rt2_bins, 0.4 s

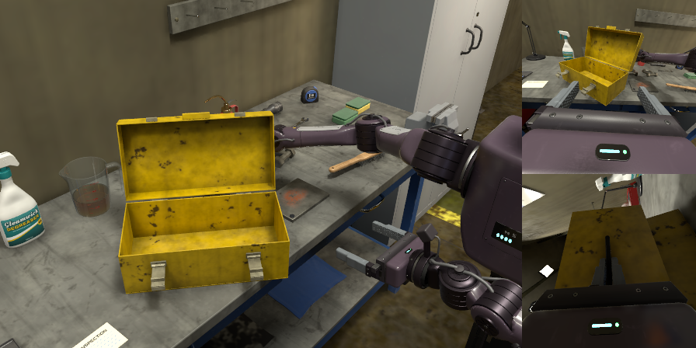R 278 -817 207, 99 -8 15, 16 20 -97, 9. L 329 -259 248, -5 -99 -14, -100 5 0, 110. Camera 1019 107 904, -61 -57 -55, -68 73 0

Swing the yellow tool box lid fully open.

0 128 128 128 128 128 128 140 128 128 128 128 128 128 0
